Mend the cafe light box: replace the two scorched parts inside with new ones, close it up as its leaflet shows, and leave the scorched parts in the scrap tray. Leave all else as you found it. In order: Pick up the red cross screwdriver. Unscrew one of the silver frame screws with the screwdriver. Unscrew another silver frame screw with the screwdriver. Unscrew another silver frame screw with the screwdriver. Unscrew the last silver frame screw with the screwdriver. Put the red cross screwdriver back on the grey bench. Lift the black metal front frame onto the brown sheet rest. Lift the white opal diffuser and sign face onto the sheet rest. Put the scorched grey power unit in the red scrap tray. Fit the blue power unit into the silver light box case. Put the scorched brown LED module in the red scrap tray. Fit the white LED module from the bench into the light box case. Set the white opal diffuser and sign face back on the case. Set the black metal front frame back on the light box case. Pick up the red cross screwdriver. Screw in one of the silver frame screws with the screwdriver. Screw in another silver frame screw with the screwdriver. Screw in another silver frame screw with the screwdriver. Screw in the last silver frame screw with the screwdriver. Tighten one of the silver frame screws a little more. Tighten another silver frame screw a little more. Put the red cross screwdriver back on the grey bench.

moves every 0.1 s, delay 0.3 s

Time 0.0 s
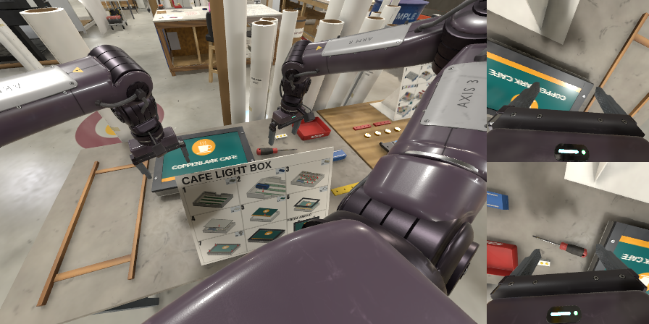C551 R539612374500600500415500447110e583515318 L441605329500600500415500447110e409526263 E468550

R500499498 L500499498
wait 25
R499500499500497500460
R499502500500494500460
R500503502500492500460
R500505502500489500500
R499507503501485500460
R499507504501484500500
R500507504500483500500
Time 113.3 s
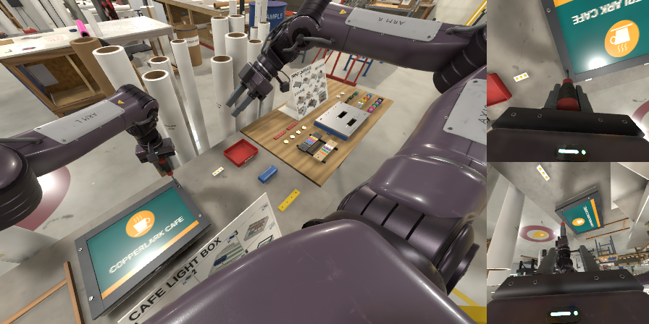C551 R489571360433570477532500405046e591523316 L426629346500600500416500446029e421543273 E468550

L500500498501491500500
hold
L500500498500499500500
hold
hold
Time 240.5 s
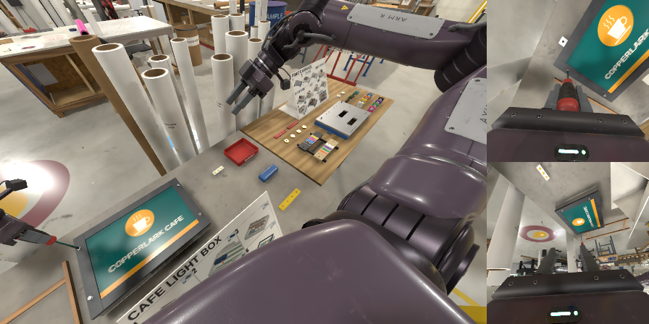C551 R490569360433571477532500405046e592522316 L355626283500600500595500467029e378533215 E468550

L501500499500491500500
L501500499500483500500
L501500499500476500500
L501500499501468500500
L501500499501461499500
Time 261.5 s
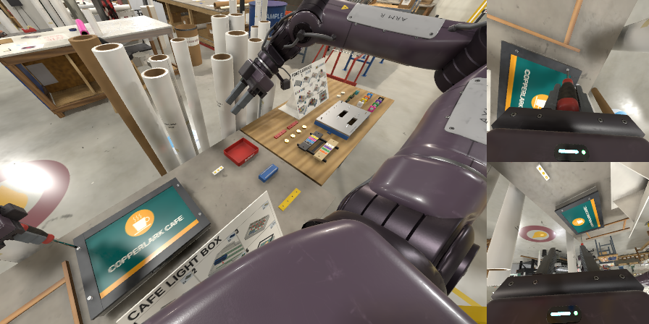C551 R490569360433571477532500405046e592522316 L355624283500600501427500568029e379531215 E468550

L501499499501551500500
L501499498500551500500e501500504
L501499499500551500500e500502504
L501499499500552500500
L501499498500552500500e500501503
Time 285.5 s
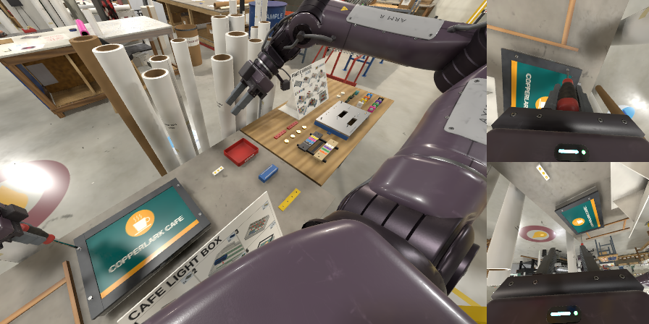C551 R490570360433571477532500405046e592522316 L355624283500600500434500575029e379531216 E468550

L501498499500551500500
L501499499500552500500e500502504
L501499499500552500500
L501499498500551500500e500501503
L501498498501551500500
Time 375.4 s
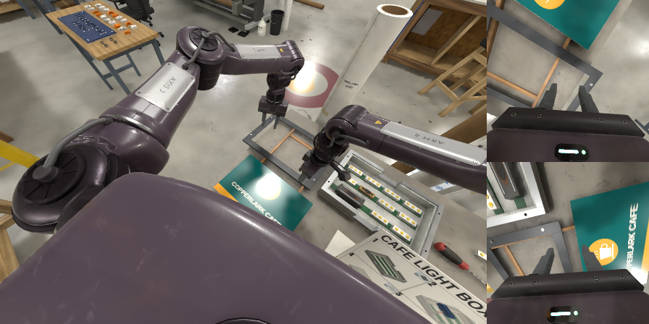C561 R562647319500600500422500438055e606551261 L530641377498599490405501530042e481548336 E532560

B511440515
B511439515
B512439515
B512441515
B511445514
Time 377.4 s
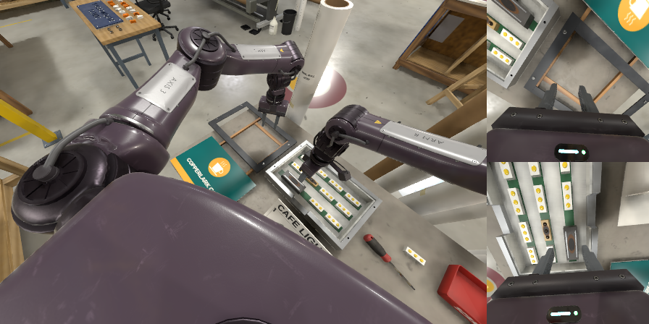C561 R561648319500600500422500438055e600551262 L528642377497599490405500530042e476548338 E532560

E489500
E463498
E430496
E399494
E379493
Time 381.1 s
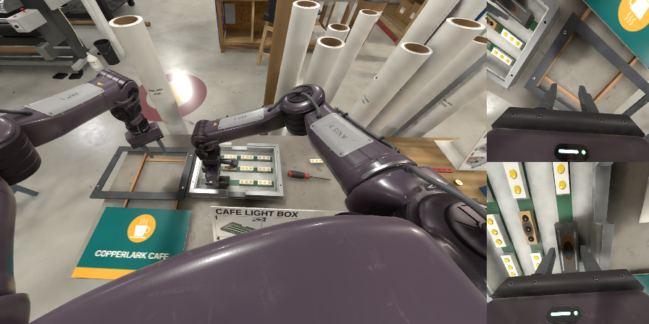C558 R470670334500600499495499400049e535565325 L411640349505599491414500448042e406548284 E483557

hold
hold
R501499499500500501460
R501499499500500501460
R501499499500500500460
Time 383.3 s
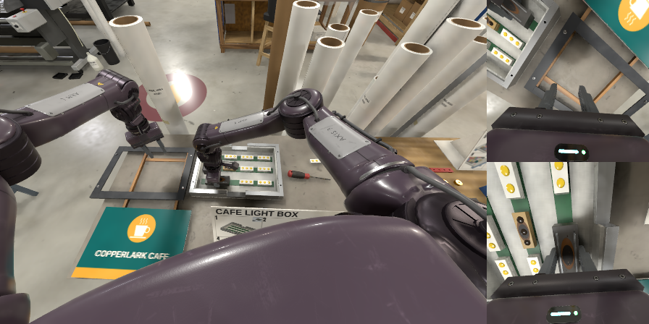C558 R470671334500600500496500400040e535565325 L411640349505599491414500448042e406548284 E483557

R501496499
R501497499
hold
hold
hold
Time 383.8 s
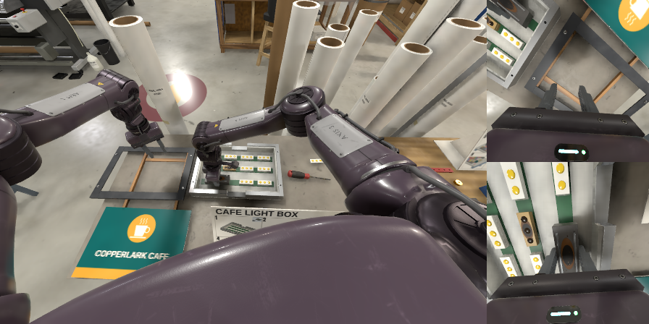C558 R470669334500600500495500400040e536564325 L411640349505599491414500448042e406548284 E483557

R501494499
R502489499
R502483499
R504478499
R509472501
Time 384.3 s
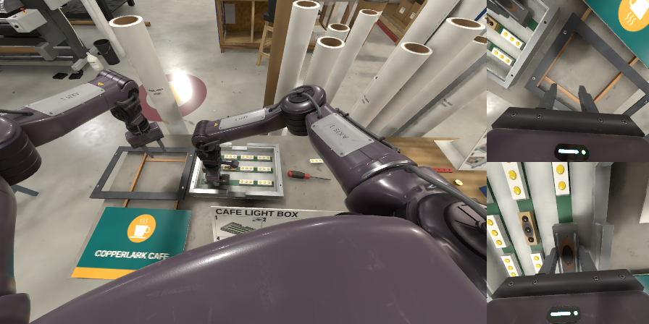C558 R470667334500600500496500400040e536563325 L411640349505599491414500448042e406548284 E483557

R517470502
R528474504
R538480505
R544487506
R547491507
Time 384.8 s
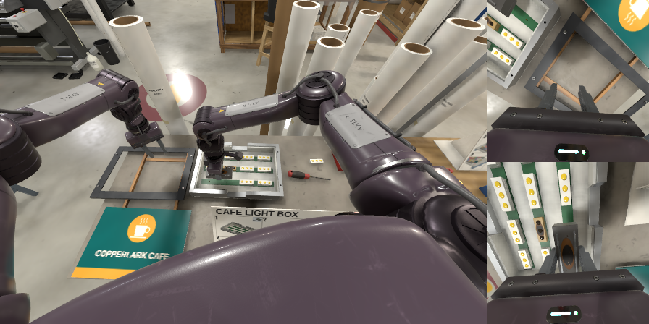C558 R478653335500600501496501400040e546556328 L412640349506599491414500448042e406548284 E483557

R547494507
R545496508
R545496507
R545496506e535493489
R545497506 Le504506503
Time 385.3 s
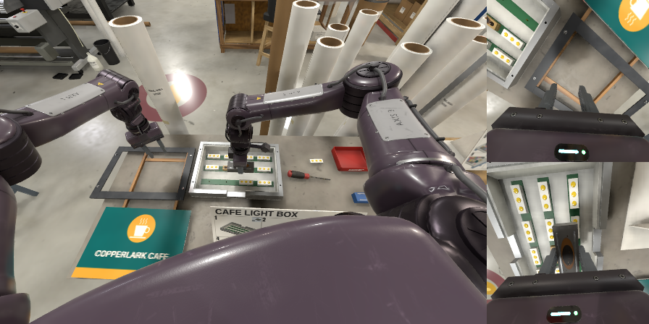C558 R502649339499600500496500400040e570552326 L411640349505599491414500448042e406548284 E483557

R546499507e533496486
R546499506
R543496507
R544499507
R545498508
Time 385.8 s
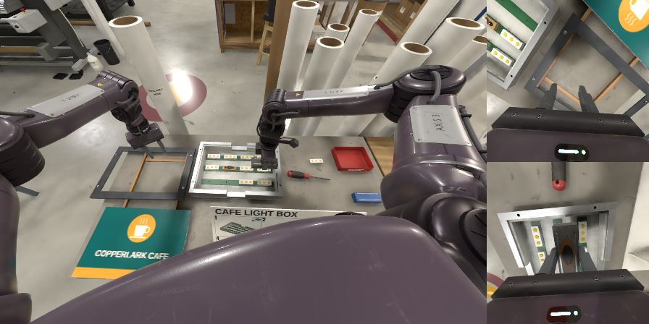C558 R529648344499600500496500400040e590550318 L411641349505599491414500448042e406549284 E483557

R545499507
R545499507
R545499507
R546499507
R545498507
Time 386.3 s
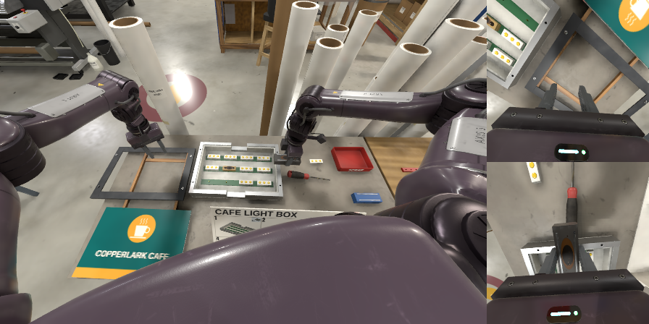C558 R554648349499600500496500400040e606550306 L411641349505599491414500448042e406549284 E483557

R544497506
R545497505
R546498504
R545499504
R544499505
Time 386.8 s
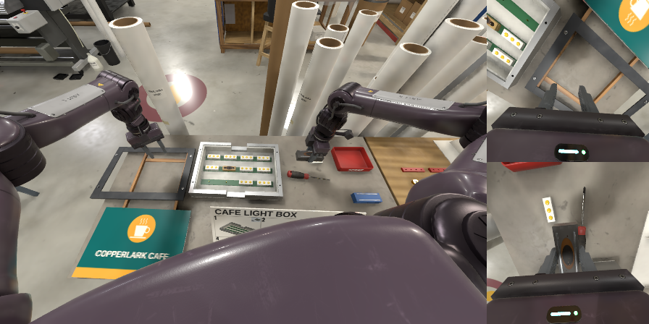C558 R577648353499600500496500400040e615551295 L411641349505599491414500448042e405549284 E483557

R543499505
R543500505
R544502504
R544503504500500499500
R544503504
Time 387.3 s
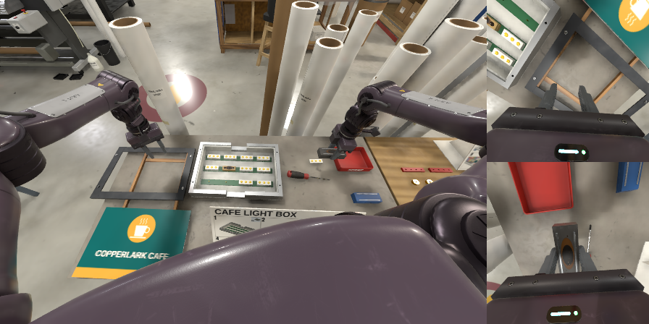C558 R604649357499600500496500400040e618552289 L411641349505599491414500448042e405549284 E483557

R543504504
R540506503
R535508503
R525511502
R515514500
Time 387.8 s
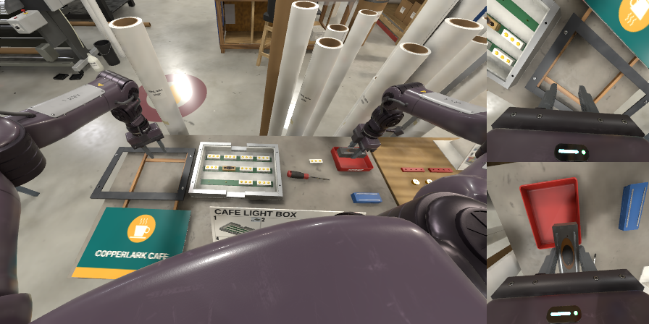C558 R628652359500600500496499400040e617553291 L411641349505599491414500448042e405549284 E483557

R506513499
R500509498
hold
R499499498
hold
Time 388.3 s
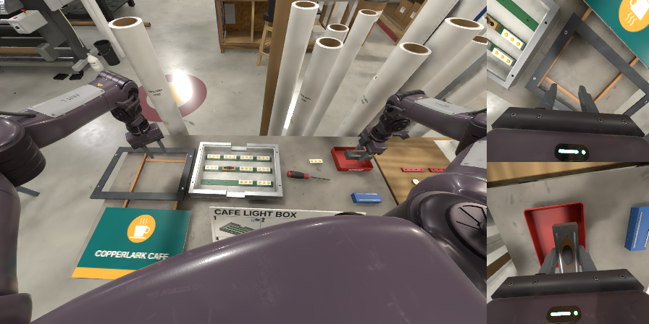C558 R633659360500600500496500400040e614556295 L411641349505599491414500448042e405549284 E483557

hold
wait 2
R498498498
R497497497
hold
hold
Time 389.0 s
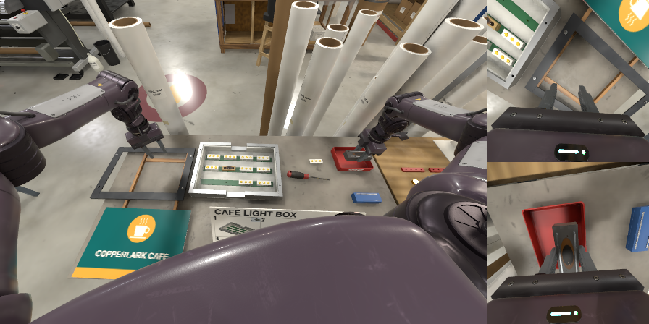C558 R633659360500600500496500400040e614556295 L411641349505599491414500448042e405549284 E483557

hold
R501503499500499500500e496509506
R503509499500498500500
R503515499500497500500
R502518501
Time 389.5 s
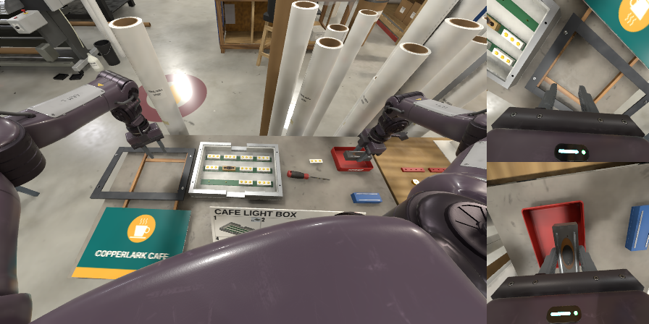C558 R633659360500600500496500400040e614556295 L411640349505599491414500448042e405549284 E483557

R502522500500499500500
R500522499
R499517498
R499510498
R499504498
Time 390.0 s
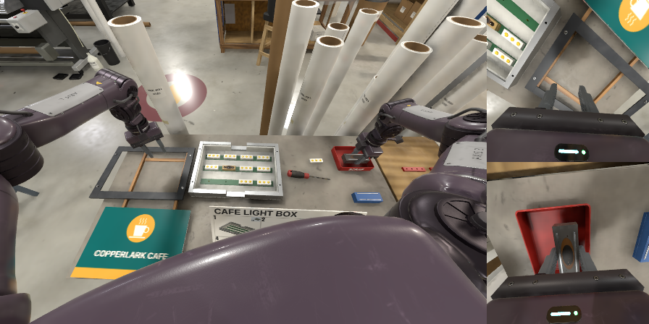C558 R635669361499600499499499400040e609562301 L411640349505599491414500448042e405549284 E483557

hold
hold
hold
R499501498500500500514
R499501498500500500508
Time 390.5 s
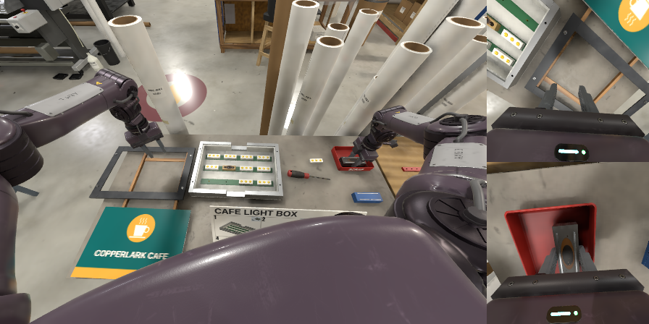C558 R635673361499600499499499400040e608564302 L411640350505599491414500448042e405549284 E483557

hold
hold
hold
hold
hold
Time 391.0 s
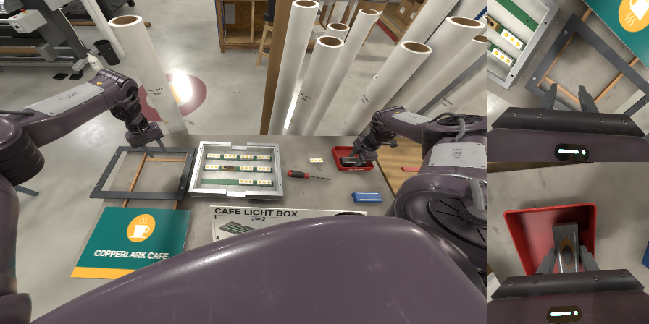C558 R635674361499600499499499400048e607564302 L411640349505599491414500448042e405549284 E483557

hold
hold
hold
R499495498
R499490497
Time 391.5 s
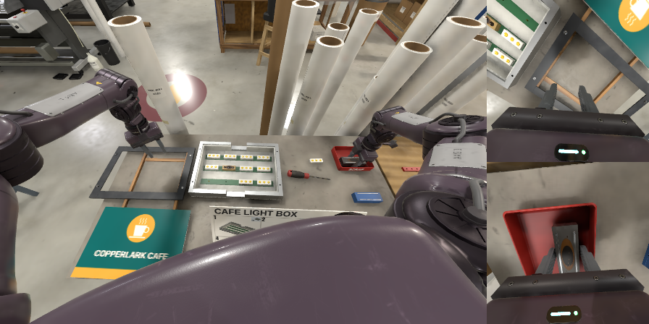C558 R635673361499600499499499400048e607564302 L411640349505599491415500448042e405549284 E483557

R499483497
R499478497
R499471494
R500468488
R501472476
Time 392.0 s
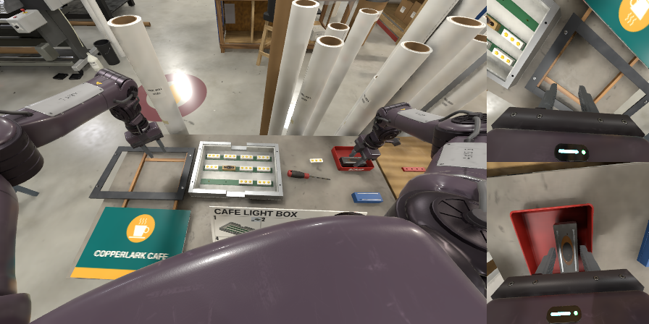C558 R635666360499600499499499400048e610560299 L411640349505599491414500448042e405549284 E483557

R500480465
R500488458
R499493455500500500507e517497458
R498497455
R498499457e509499462
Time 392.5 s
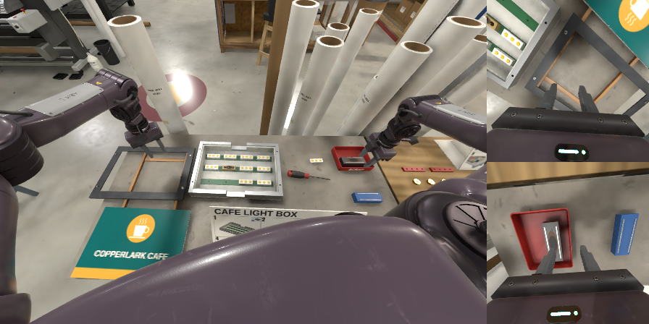C558 R636655347500600500499500400048e621553281 L411640349505599491414500448042e405549284 E483557

R499502457 Le505500503
R499504456e504499465
R499509461 Le505499503
R499515469e501502481
R499518483
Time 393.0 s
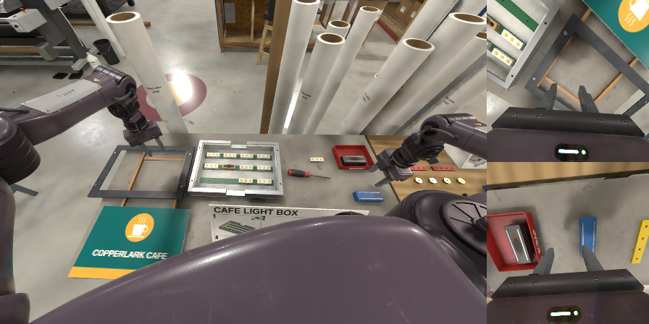C558 R635653323500600500499500400055e627548258 L411637350505599491414500448042e405547284 E483557

R499519492500501500500
R500514499
R500510499
R499504498
hold
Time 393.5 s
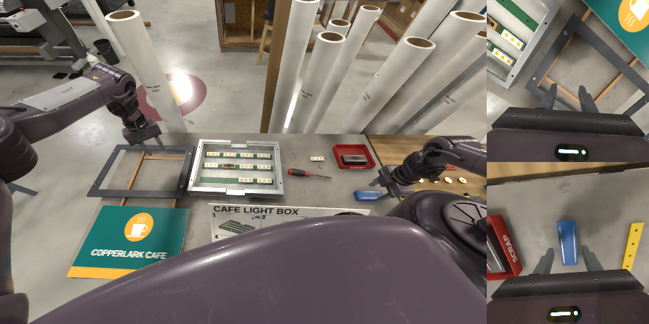C558 R635662315500600499498499400055e627548255 L411636350505599491414500448042e405546284 E483557

hold
hold
hold
hold
hold
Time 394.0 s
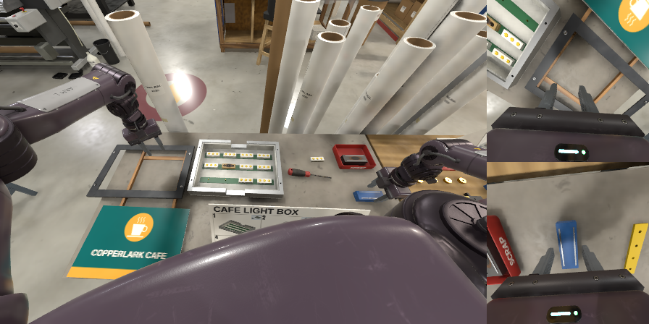C558 R635662315500600500498500400055e627548256 L411636350505599491414500448042e405546284 E483557

R499499499
hold
R499500499
hold
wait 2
R499506498e500495511
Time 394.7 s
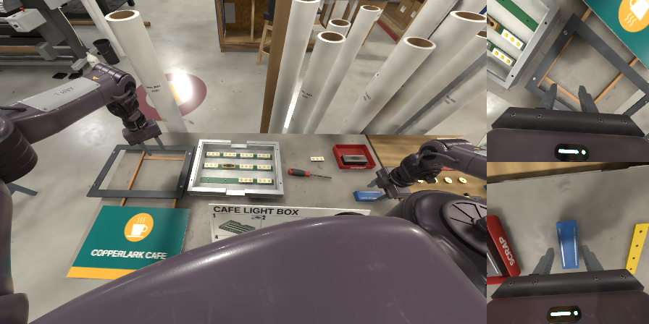C558 R635663315500600500498500400055e627548256 L411636350505599491414500448042e405546284 E483557

R499513498
R499516499501500500500
R498515499
R499508498
R499502498
hold
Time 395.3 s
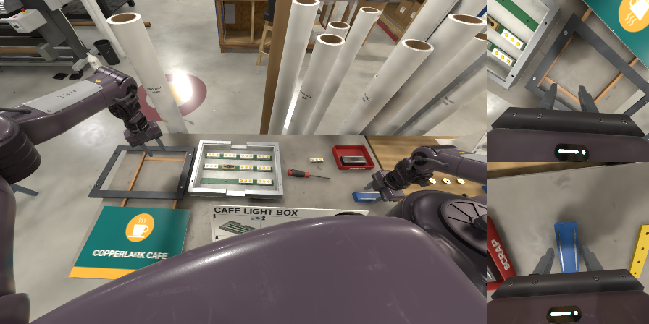C558 R635670315499600500498500400055e626549261 L411638350505599491414500448042e405547284 E483557

hold
hold
R499499499500500500460
R500499499500499500460
R500499499500500500460
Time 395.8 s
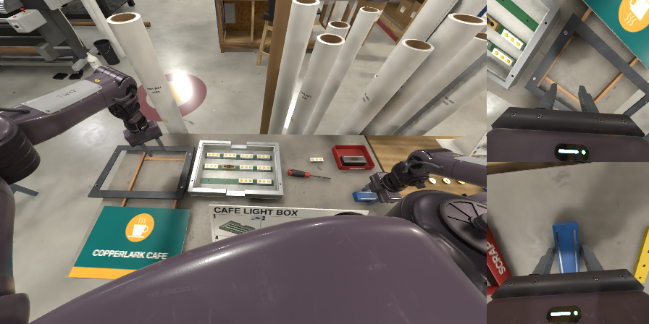C558 R635672315500600500498500400055e626549262 L411638350505599491415500448042e405547284 E483557

hold
R499498498500500500460
R499498498500500500490
R499499499500500500490
R499499499500500500490
